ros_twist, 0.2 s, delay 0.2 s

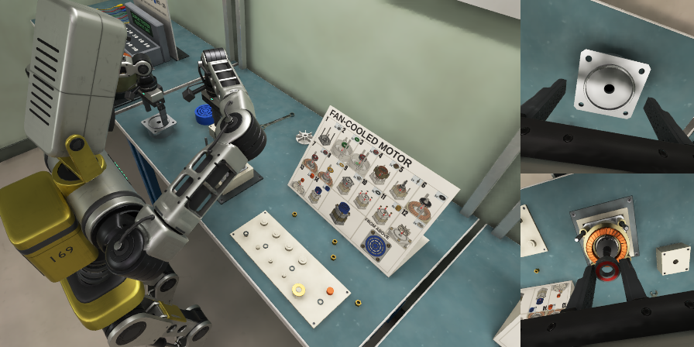R 438 72 225, 0 0 -100, 0 100 0, 34. L 377 439 81, 0 -1 -100, -7 100 -1, 110. Base. Camera 23 -614 863, 43 53 -73, 77 -64 0

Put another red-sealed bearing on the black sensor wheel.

right_twist: {linear: {x: 0.004, y: -0.001, z: -0.066}, angular: {x: 0.00, y: 0.00, z: 0.00}}
right_gripper: {position: 0.026}
left_twist: {linear: {x: 0.000, y: 0.000, z: 0.000}, angular: {x: 0.00, y: 0.00, z: 0.00}}
left_gripper: {position: 0.110}
cmd_vel: {linear: {x: 0.000, y: 0.000}, angular: {z: 0.00}}
